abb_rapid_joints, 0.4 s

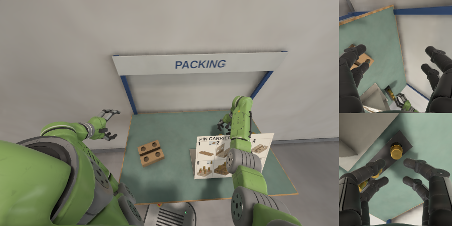R joints 5 28 25 49 134 128 64, 620 -241 130, -1 0 -100, 41 91 0, 30, tips 18 -24 145, 18 21 145, -18 21 145, -18 -21 145. L joints 58 -25 43 129 101 -148 -150, 373 379 332, 71 0 -71, 71 0 71, 103, tips 19 60 147, 18 -59 147, -18 -59 146, -18 59 146. Torso joints 840. Base. Head 14 50. Camera 109 19 832, 62 16 -77, 24 -97 0
T_ROB_R: MoveAbsJ [4.6,27.7,25.2,49.2,134.2,128.1,63.9], vmax, fine, tool0;
T_ROB_R: g_MoveTo 29.6;
T_ROB_R: Set_thumb [18.5,-24.2,145.3];
T_ROB_R: Set_index [18.4,21.4,144.9];
T_ROB_R: Set_middle [-18.4,21.0,144.7];
T_ROB_R: Set_ring [-18.4,-21.4,144.8];
T_ROB_L: MoveAbsJ [58.5,-24.9,43.0,128.6,101.1,-148.0,-150.4], vmax, fine, tool0;
T_ROB_L: g_MoveTo 102.6;
T_ROB_L: Set_thumb [18.5,59.7,146.6];
T_ROB_L: Set_index [18.4,-58.9,146.9];
T_ROB_L: Set_middle [-18.4,-59.1,146.5];
T_ROB_L: Set_ring [-18.4,59.4,146.5];
Set_torso [839.8];
Set_base [0.0,0.0,0.0];
Set_head [14.2,50.3];

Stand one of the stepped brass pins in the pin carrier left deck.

T_ROB_R: MoveAbsJ [4.6,27.7,23.9,49.6,135.6,125.8,65.3], vmax, fine, tool0;
T_ROB_R: g_MoveTo 39.6;
T_ROB_R: Set_thumb [18.5,-27.5,146.6];
T_ROB_R: Set_index [18.4,27.8,147.1];
T_ROB_R: Set_middle [-18.4,27.5,147.0];
T_ROB_R: Set_ring [-18.4,-27.7,147.0];
T_ROB_L: MoveAbsJ [58.4,-24.9,42.9,128.6,101.0,-148.0,-150.4], vmax, fine, tool0;
T_ROB_L: g_MoveTo 102.9;
T_ROB_L: Set_thumb [18.5,59.8,146.4];
T_ROB_L: Set_index [18.4,-59.2,146.8];
T_ROB_L: Set_middle [-18.4,-58.9,146.5];
T_ROB_L: Set_ring [-18.4,59.2,146.7];
Set_base [0.1,0.0,0.0];
